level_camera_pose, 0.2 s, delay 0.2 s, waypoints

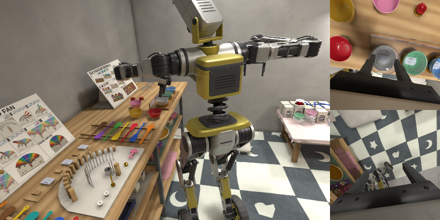R 539 386 1250, 0 100 0, 92 0 -39, 95. L -64 459 1228, -28 96 9, 31 0 95, 53. Base. Camera 552, -4 43 90, 100 9 0
R635597562500600500592500461095 L484615557472596509531500595053 B500500500

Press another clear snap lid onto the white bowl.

L484620557472595510532500595043
